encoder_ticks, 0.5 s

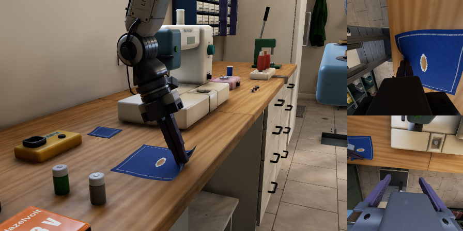R joints -1 6 121 0 53 1, 605 -177 272, 0 0 -100, 0 -100 0, 80. L joints -8 55 104 8 43 97, 613 117 18, -38 -4 -93, 92 9 -38, 2. Torso joints 740. Camera 357 694 285, 41 -87 -27, -90 -43 -1
2032,2120,3422,2048,2650,2063,80,1960,2670,3230,2134,2541,3151,2,740

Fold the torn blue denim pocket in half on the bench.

2032,2120,3422,2048,2650,2063,80,1962,2617,3228,2120,2572,3163,3,740
